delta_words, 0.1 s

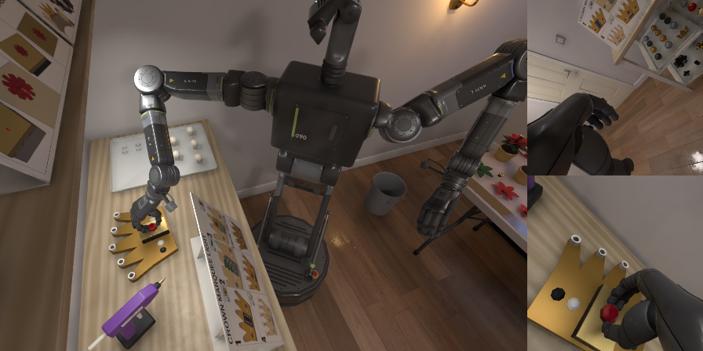R -350 835 476, 3 100 2, -86 4 -51, 23, tips 15 26 125, 23 65 125, 6 64 125, -10 43 55, -22 42 50. L 580 734 441, 14 89 -43, 85 11 52, 60, tips 15 -9 124, 21 -84 125, 4 -84 125, -12 -85 122, -27 -84 111. Base. Camera 896, 4 75 66, 100 -5 0

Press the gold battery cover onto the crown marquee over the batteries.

R right 1 up 1 close 15t501510498i499495499m500495498r500500500l500500500 L right 0t500500500i500500500m500500500r500499500l499497498 B500500500
